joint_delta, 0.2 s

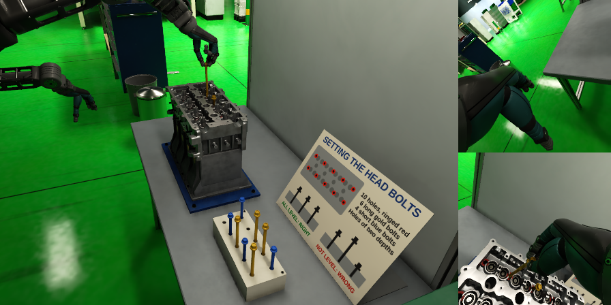R joints -61 134 35 72 80 -54 81, 670 -512 402, 1 -1 -100, 64 -77 1, 4, tips 15 36 125, 24 54 126, 7 56 126, -10 43 55. L joints 40 12 -64 80 8 -70 62, 576 -4 163, 0 0 -100, -100 0 0, 96, tips 15 12 123, 21 -106 124, 4 -106 125, -13 -107 122. Torso joints 449. Camera -445 -968 782, 80 26 -54, 31 -95 0

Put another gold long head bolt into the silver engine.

R485502496501491513516496t502514495i498493497m499488493r500500500
